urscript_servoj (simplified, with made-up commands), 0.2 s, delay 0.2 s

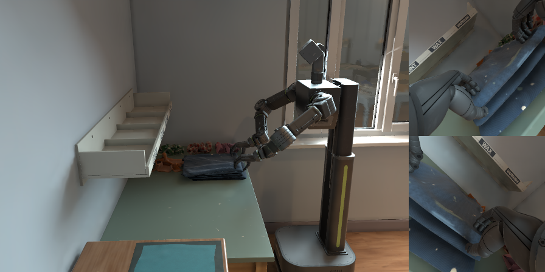R joints 55 40 -104 114 -17 -76 105, 486 -111 56, 43 0 -90, 90 1 43, 34, tips 12 16 104, 18 62 105, 3 63 105, -10 63 102, -23 65 92. L joints 68 37 -120 114 -18 -69 112, 479 78 57, 42 -9 -90, -88 20 -43, 34, tips 13 -16 104, 17 -63 105, 3 -62 106, -11 -63 102, -23 -64 92. Torso joints 741. Base. Camera 672 1969 867, 0 -95 -31, -100 1 -2
right: servoj([0.9684, 0.7055, -1.8236, 1.9849, -0.2952, -1.3270, 1.8391])
right: rq_move(147)
right: set_thumb([0.012, 0.016, 0.104])
right: set_index([0.018, 0.062, 0.105])
right: set_middle([0.003, 0.063, 0.105])
right: set_ring([-0.010, 0.063, 0.102])
right: set_little([-0.023, 0.065, 0.092])
left: servoj([1.1864, 0.6460, -2.0904, 1.9933, -0.3091, -1.2005, 1.9514])
left: rq_move(149)
left: set_thumb([0.013, -0.016, 0.104])
left: set_index([0.017, -0.063, 0.105])
left: set_middle([0.003, -0.062, 0.106])
left: set_ring([-0.011, -0.063, 0.102])
left: set_little([-0.023, -0.064, 0.092])
set_torso([0.741])
set_base([0.000, 0.000, 0.0000])

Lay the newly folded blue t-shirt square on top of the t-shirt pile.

right: servoj([0.9710, 0.7046, -1.8198, 1.9695, -0.2913, -1.3116, 1.8394])
right: rq_move(184)
right: set_thumb([0.013, 0.021, 0.104])
right: set_index([0.018, 0.056, 0.105])
right: set_middle([0.003, 0.056, 0.105])
right: set_ring([-0.010, 0.054, 0.102])
right: set_little([-0.023, 0.056, 0.092])
left: servoj([1.1844, 0.6412, -2.0867, 1.9728, -0.3080, -1.1848, 1.9547])
left: rq_move(197)
left: set_thumb([0.013, -0.024, 0.105])
left: set_index([0.017, -0.056, 0.105])
left: set_middle([0.003, -0.052, 0.105])
left: set_ring([-0.011, -0.052, 0.102])
left: set_little([-0.023, -0.055, 0.092])
